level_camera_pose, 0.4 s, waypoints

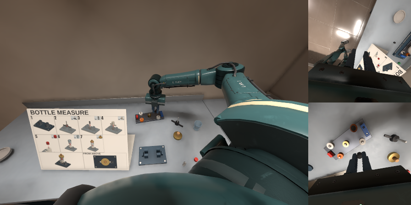R 9 468 455, 1 100 0, 99 -2 -16, 15. L -560 234 25, 0 100 -1, -22 1 97, 24. Base. Head -35 41. Camera 570, 0 66 75, 100 0 0
R502617364501600500599498484015 L360559256500600499478501597024 B500500500 E500500

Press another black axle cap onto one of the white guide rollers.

R481621374501600500599499486008 L360559256500600500479501598024 E501500
